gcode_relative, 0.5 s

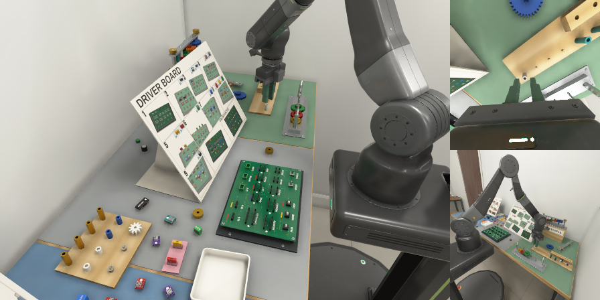R 397 -365 861, 0 0 -100, -50 -87 0, 22. Camera 305 602 1372, 20 -76 -62, -97 -26 1

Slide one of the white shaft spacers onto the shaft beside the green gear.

G91 G1 X0.9 Y0.1 Z-26.8
